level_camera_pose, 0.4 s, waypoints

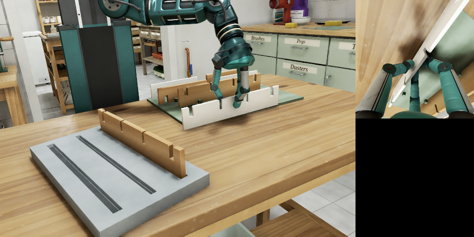R 132 241 733, 0 100 0, -44 0 90, 14, tips 0 -10 153, 16 9 153, -16 9 152. Base. Camera 289, -2 36 93, 100 6 0
R533560433500600500456500590014t500500500i500500500m500500500 B500500500

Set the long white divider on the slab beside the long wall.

R530545431500600500458500591000t500506497i499499500m501500500
